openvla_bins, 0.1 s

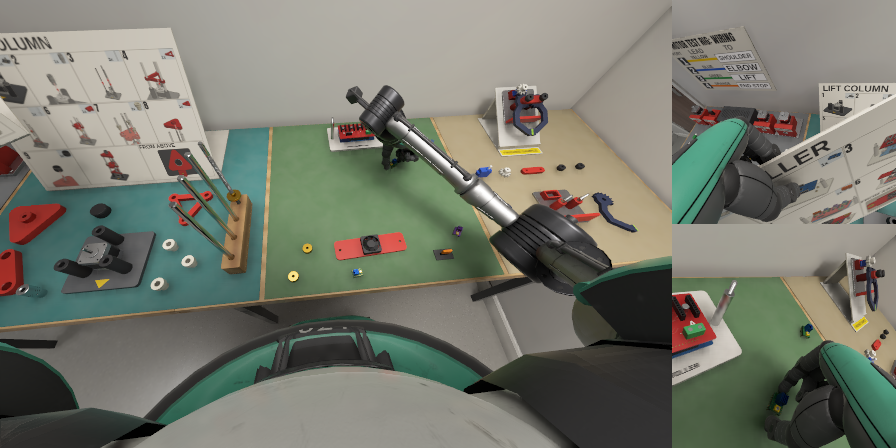R 155 -167 603, -1 49 87, 82 -50 29, 16, tips 15 25 124, 15 68 126, 7 43 74, -10 40 66, -21 39 60. L -653 -157 68, 25 38 89, 68 59 -44, 0, tips 15 -35 124, 21 -47 125, 5 -48 123, -12 -48 122, -28 -49 109. Base. Head -6 56. Camera 1312, 1 -49 -87

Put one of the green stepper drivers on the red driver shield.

128 128 128 128 128 128 26 128 129 128 128 126 128 128 128 128 128 128 128 128 128 128 128 128 128 128 128 128 1 128 128 128 128 128 128 128 128 128 128 128 128 128 128 128 128 128 128 128 128
